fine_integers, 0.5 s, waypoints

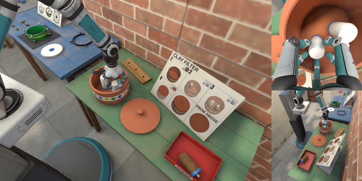R 492 -186 116, -1 0 -100, 99 -14 -1, 60, tips 0 -38 146, 36 -12 146, 22 30 147, -22 32 147, -33 -12 146. Base. Camera 14 -578 805, 55 29 -78, 47 -89 0
49226,-18641,11567,-23735,-20525,57,6022,0,-3756,14639,3592,-1150,14642,2236,3040,14685,-2227,3205,14712,-3302,-1237,14604,0,0,0

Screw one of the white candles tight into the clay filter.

49365,-18758,11598,-10534,-29572,-9,5978,0,-3751,14643,3536,-1151,14635,2203,3058,14686,-2254,3100,14641,-3760,-1150,14702,-17,14,0
